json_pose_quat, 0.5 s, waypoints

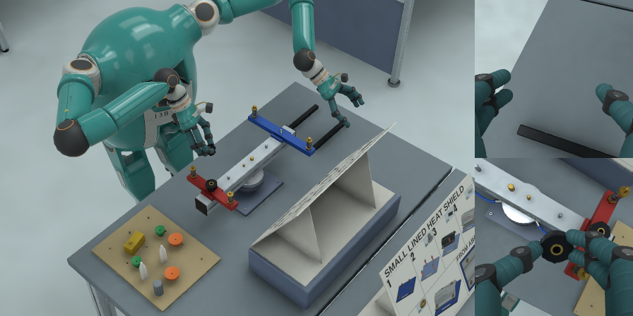R 420 -74 213, 46 18 -87, 59 -80 15, 23, tips 0 -19 144, 12 20 146, -12 21 147. L 541 429 101, 70 26 -67, 35 -94 -1, 90, tips 0 54 146, 12 -53 147, -12 -53 146. Base. Camera 1474 -882 1560, -52 45 -73, 68 74 -3
{"right": {"position": [0.420, -0.074, 0.213], "rotation": [0.008, -0.912, -0.319, -0.257], "gripper": 0.023, "thumb": [0.000, -0.019, 0.144], "index": [0.012, 0.020, 0.146], "middle": [-0.012, 0.021, 0.147]}, "left": {"position": [0.541, 0.429, 0.101], "rotation": [0.077, -0.899, -0.158, -0.400], "gripper": 0.090, "thumb": [0.000, 0.054, 0.146], "index": [0.012, -0.053, 0.147], "middle": [-0.012, -0.053, 0.146]}, "base": [0.000, 0.000, 0.000]}

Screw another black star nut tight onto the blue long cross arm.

{"right": {"position": [0.440, 0.042, 0.201], "rotation": [-0.004, -0.790, -0.577, -0.208], "gripper": 0.008, "thumb": [0.000, 0.015, 0.125], "index": [0.012, -0.008, 0.133], "middle": [-0.012, -0.010, 0.132]}, "left": {"middle": [-0.012, -0.053, 0.147]}}
